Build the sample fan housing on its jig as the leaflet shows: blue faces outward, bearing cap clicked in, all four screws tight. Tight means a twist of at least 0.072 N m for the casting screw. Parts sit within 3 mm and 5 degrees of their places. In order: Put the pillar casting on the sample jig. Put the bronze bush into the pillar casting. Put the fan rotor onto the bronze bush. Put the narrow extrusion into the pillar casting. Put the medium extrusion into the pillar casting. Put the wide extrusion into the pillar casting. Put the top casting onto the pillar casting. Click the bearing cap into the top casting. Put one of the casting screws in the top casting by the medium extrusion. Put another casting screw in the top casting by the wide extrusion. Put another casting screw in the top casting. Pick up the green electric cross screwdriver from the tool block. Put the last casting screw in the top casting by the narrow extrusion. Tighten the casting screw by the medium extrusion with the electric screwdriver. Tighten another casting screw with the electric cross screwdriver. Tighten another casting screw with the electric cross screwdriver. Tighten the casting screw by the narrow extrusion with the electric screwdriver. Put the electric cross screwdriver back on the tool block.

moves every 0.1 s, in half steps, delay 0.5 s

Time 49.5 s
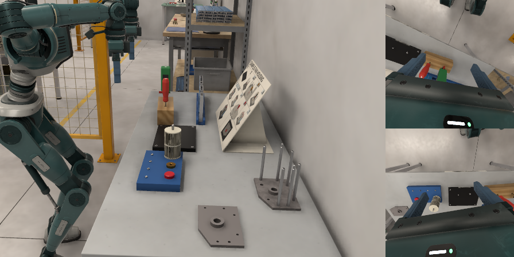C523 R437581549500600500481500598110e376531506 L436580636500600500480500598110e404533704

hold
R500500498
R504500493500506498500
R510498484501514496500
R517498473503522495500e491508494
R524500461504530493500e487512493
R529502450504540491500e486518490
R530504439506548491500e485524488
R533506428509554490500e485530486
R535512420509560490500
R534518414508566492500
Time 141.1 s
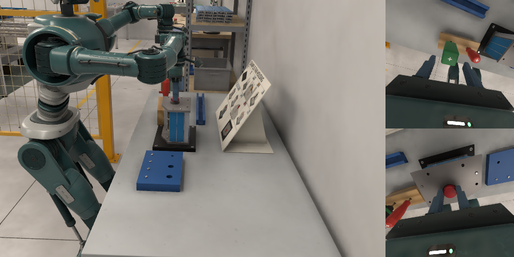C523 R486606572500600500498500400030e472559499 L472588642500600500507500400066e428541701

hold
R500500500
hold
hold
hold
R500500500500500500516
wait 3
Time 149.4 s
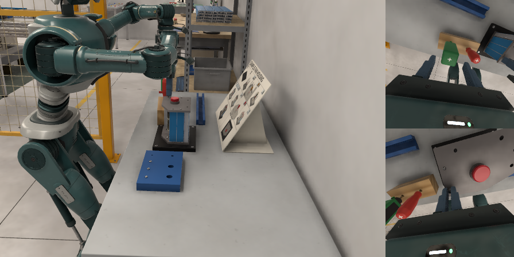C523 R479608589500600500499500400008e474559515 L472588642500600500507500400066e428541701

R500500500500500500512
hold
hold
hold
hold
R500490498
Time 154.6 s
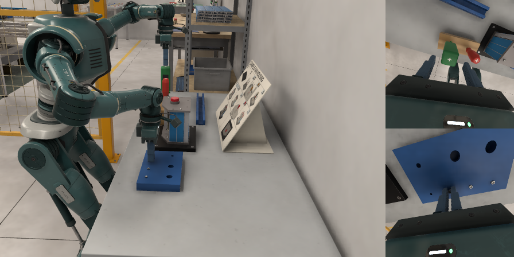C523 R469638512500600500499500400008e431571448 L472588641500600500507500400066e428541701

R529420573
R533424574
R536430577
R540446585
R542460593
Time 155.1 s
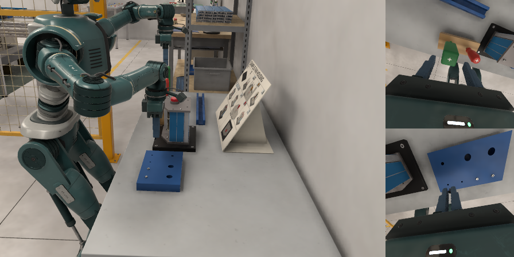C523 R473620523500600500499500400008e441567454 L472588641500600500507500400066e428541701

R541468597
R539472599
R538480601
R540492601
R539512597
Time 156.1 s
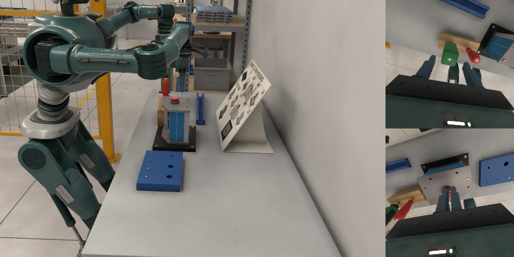C523 R493597571499600499499499400008e472555498 L472588642500600500507500400066e428541701

hold
hold
hold
R502502499
R505506497
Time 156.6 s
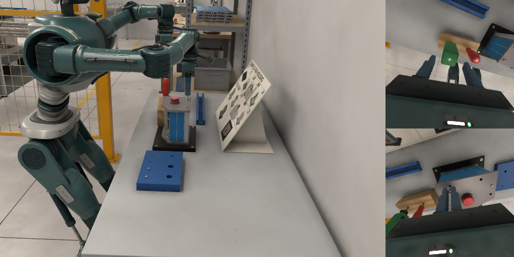C523 R498604582500600500499500400008e474558512 L472588641500600500507500400066e428541701

R505510497
R502510499
R500510500
R498510500
R500510500
R500508500
R500506500
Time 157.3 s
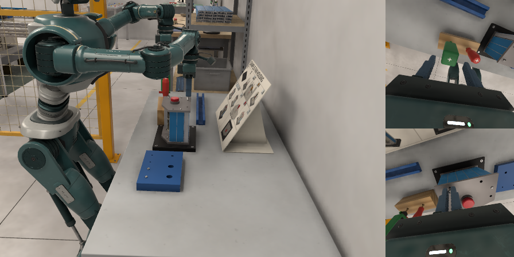C523 R499606582500600500499500400008e474559512 L472588641500600500507500400066e428541701

hold
hold
R500500498500500500515
R500500498500500500512
hold
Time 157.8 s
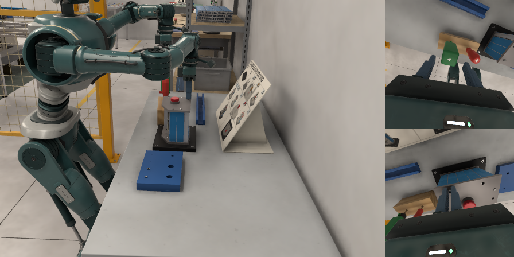C523 R499608582500600500499500400008e474560512 L473588642500600500507500400066e428541701

hold
hold
hold
R500490500
R499474496
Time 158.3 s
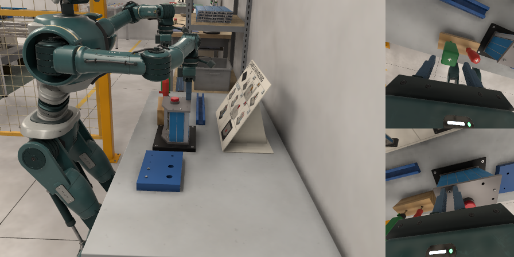C523 R499608582500600500499500400020e474560511 L472588641500600500507500400066e428541701

R492460475500500500505
R481454444
R472464416
R465486400500500500497
R463506396
R459522395
R458532397
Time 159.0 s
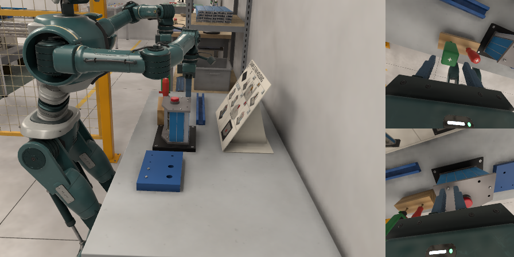C523 R497602578500600500499500400025e473557506 L473588642500600500507500400066e428541701

R460536397
R462540399500502502500
R465544400
R466554405
R467564411
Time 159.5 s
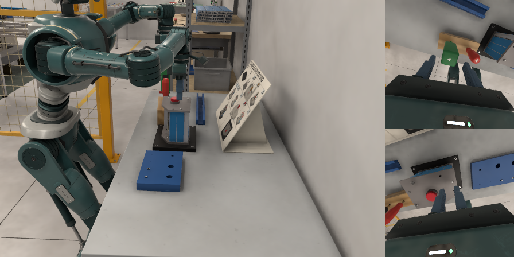C523 R489601554501600500499500400022e467558484 L472588642500600500507500400066e427541701

R468568415
R468568415
R465566417
R464564421
R473556435
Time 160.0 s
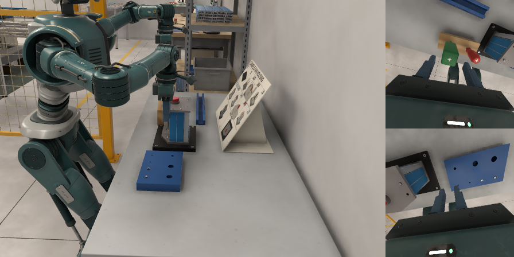C523 R480612528501600500498500400022e449564460 L472588641500600500507500400066e427541701

R484544457
R494530476
hold
hold
hold
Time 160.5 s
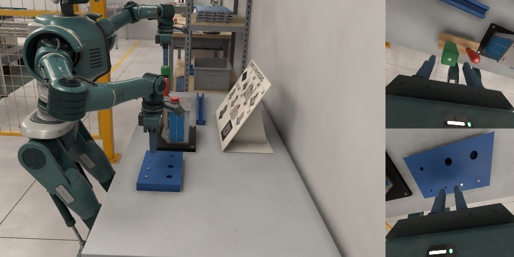C523 R471630505500600500498500400022e426568446 L472588641500600500507500400066e427541701

hold
R500510500
R500520498
R500522498
R502518499
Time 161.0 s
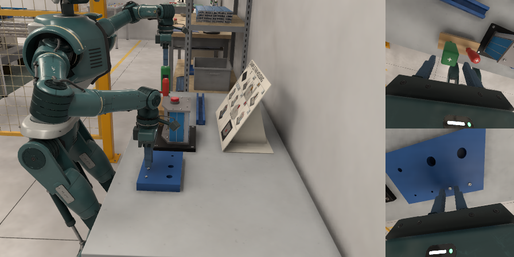C523 R468637499500600500498500400022e420568443 L472588642500600500507500400066e428541701

R502510500
R500504500
hold
R500502500500498500478
hold
hold
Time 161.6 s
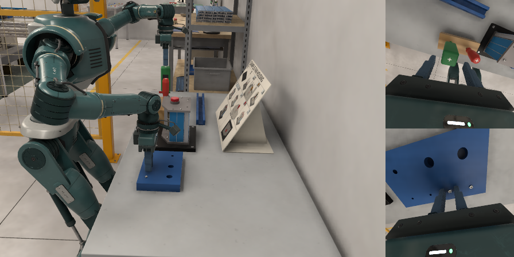C523 R469641499500600500498500400022e421569444 L472588641500600500507500400066e428541701

hold
hold
hold
hold
hold
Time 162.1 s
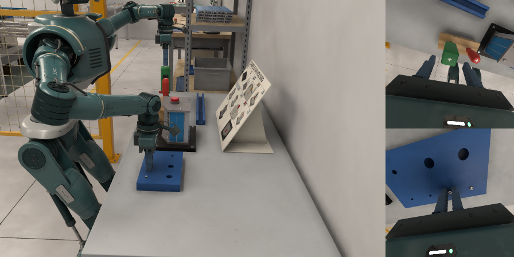C523 R469641499500600500499500400009e421569444 L472588642500600500507500400066e428541701

R500488500
R500474502
R506456510e508482500
R513446522
R522440545
R527438563
R536434571
R539432574
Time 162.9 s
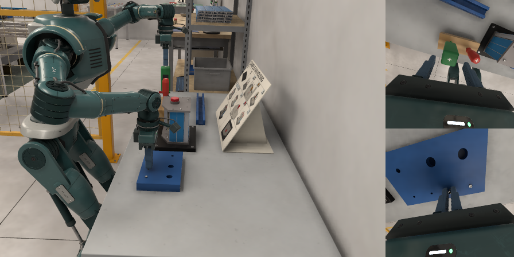C523 R469638499500600500499500400008e421568444 L472588641500600500507500400066e428541701

R539432574
R537432573
R535432575e570472557
R534434577e567466562 Le500498498
R535440581
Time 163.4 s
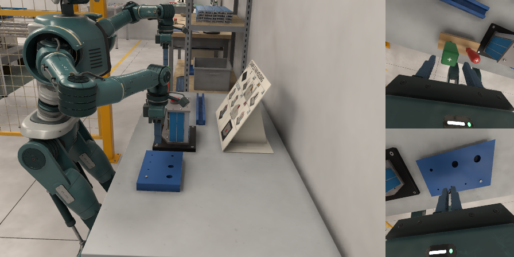C523 R476621514500600500499500400008e434566449 L472588641500600500507500400066e428541701

R537448584
R539468588
R541490591
R538514584
R535528573
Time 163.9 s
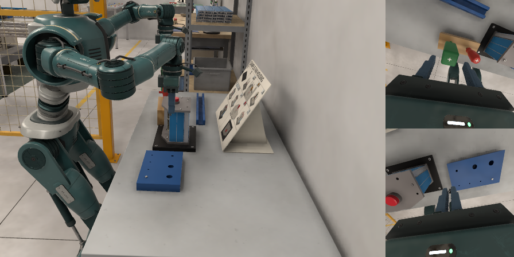C523 R485603534500600500498500400008e454560464 L472588641500600500507500400066e428541701

R523536547
R513534522
R505522505
R502510500
R500502500
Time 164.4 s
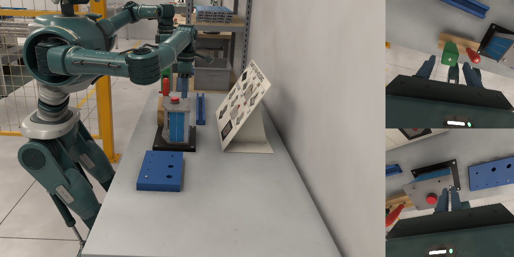C523 R495599557500600500499500400008e468556486 L473588642500600500507500400066e427541701

hold
hold
R502504500
R504508501
R504510501
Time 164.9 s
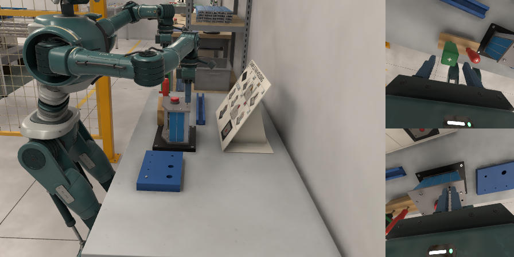C523 R498605562500600500499500400008e470559493 L472588641500600500507500400066e427541701

R502510499
R500510500
R500510500
R500510500
R500510500
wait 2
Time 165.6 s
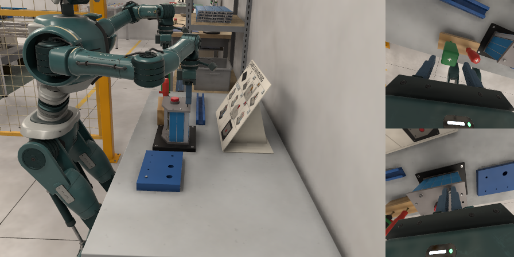C523 R499607562500600500499500400008e470560493 L472588642500600500507500400066e427541701

hold
R502500499500500500514 L500516500
R502500499500500500512 L500534500
R500500500 L502558500500502498500
R498496500 L502572500
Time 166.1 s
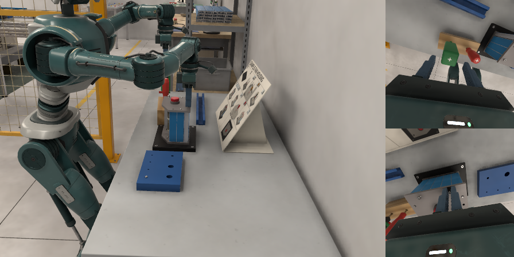C523 R498609562500600500499500400008e470561493 L472588642500600500507500400066e427541701

R498484500 L500578502500502500500
R496468493 L501574502
R488458468 L501558502
R478458439500502500505 L502538500500500498460
R467472417 L500518498500500498460
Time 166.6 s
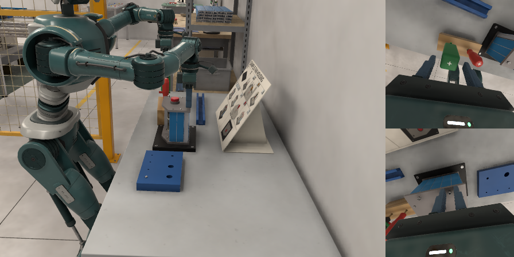C523 R499609562500600500499500400020e470561493 L473597642501600501506501400066e428545702

R462494406500500500497 L500506498500500500460
R462520406 L500500500500500500460
R464540408 L500498500500500500460
R464554413 L500498502500500500490
R464558414 L500498502500500500490
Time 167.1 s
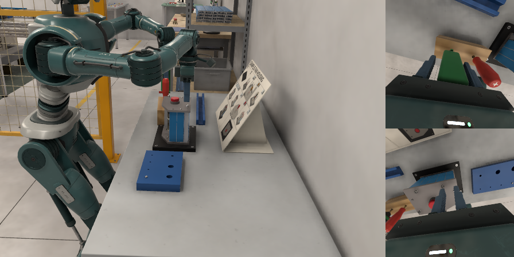C523 R496601555501600500498500400025e468557486 L473612642500600501506501400062e429549702

R464558414 L500498500502500500490
R464558414 L500498500502500500500
R463560416
R462558416
R463556416
